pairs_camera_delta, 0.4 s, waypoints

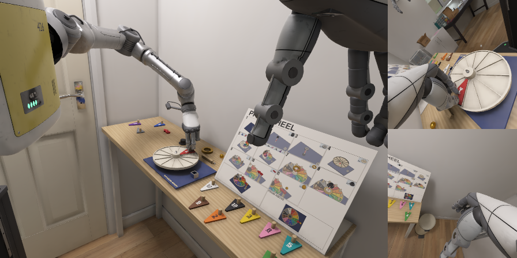R 118 0 231, -5 92 38, 99 -1 17, 104, tips 9 -10 133, 25 112 135, 7 113 135, -11 113 131. L -15 74 1019, 8 93 37, -19 -35 92, 3, tips 17 -40 134, 26 -59 135, 7 -59 135, -12 -46 60. Base. Camera 519, 5 -93 -38

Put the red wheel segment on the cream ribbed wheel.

R: position x=+1 y=+0 z=+1 | L: position x=+3 y=+5 z=+4 rotation rx=-3.1 ry=-1.2 rz=+3.1 grip=+2 thumb thumb_x=+0 thumb_y=+1 thumb_z=+0 index index_x=+0 index_y=-1 index_z=+0 middle middle_x=+0 middle_y=-1 middle_z=+0 ring ring_x=+0 ring_y=+1 ring_z=+1 | base forward=+0 left=+0 turn_left=+0.0
